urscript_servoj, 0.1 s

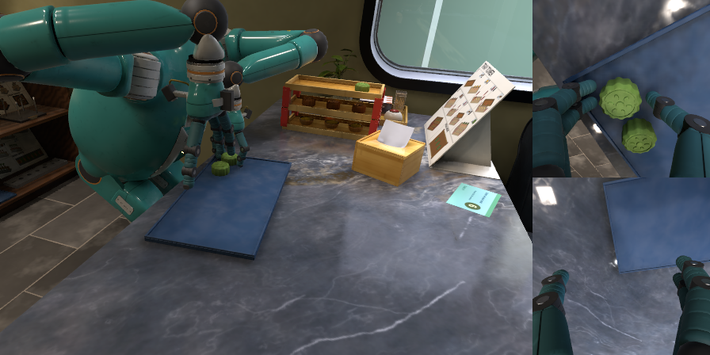R joints 117 121 -67 120 -67 97 120, 382 -419 187, 0 0 -100, 0 100 0, 126, tips 0 -75 146, 12 74 147, -12 74 147. L joints 130 26 -85 127 -90 79 105, 267 -56 25, -1 0 -100, 92 -40 0, 60, tips 0 39 145, 12 -38 146, -12 -38 146. Torso joints 278. Base. Camera 660 -966 472, -26 85 -46, 95 31 4
servoj([2.0379, 2.1048, -1.1730, 2.0988, -1.1753, 1.6883, 2.0969]) # right
rq_move(0) # right
set_thumb([0.000, -0.075, 0.146]) # right
set_index([0.012, 0.074, 0.147]) # right
set_middle([-0.012, 0.074, 0.147]) # right
servoj([2.2673, 0.4566, -1.4895, 2.2114, -1.5646, 1.3767, 1.8288]) # left
rq_move(134) # left
set_thumb([0.000, 0.039, 0.145]) # left
set_index([0.012, -0.038, 0.146]) # left
set_middle([-0.012, -0.038, 0.146]) # left
set_torso([0.278])
set_base([0.000, 0.000, 0.0000])

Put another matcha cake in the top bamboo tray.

servoj([2.0386, 2.1043, -1.1721, 2.0980, -1.1749, 1.6897, 2.0971]) # right
servoj([2.2789, 0.4575, -1.5002, 2.2111, -1.5621, 1.3631, 1.8284]) # left
set_index([0.012, -0.038, 0.147]) # left
set_base([0.000, 0.000, -0.0001])
